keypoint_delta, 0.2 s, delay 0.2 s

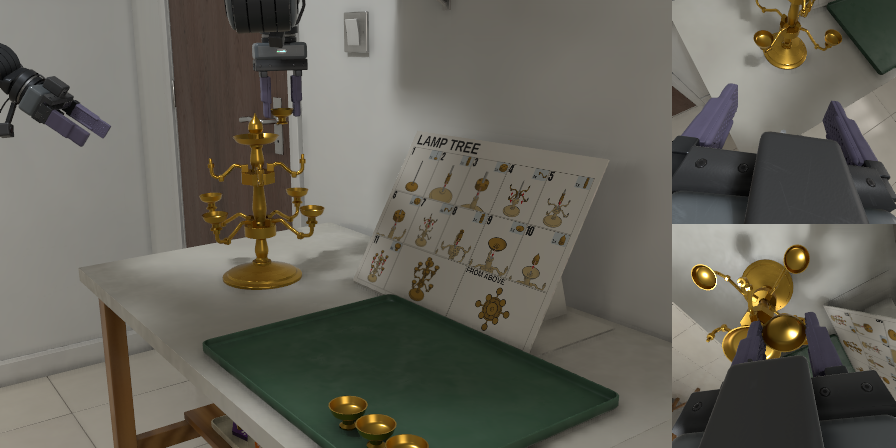R -104 143 1432, 0 100 -1, 98 0 21, 44. L -454 174 1404, 81 59 -6, -7 0 -100, 94. Base. Camera 450, -1 25 97, 100 2 0

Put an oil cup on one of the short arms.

R451512522510499503491499498 L500500500 B500500500
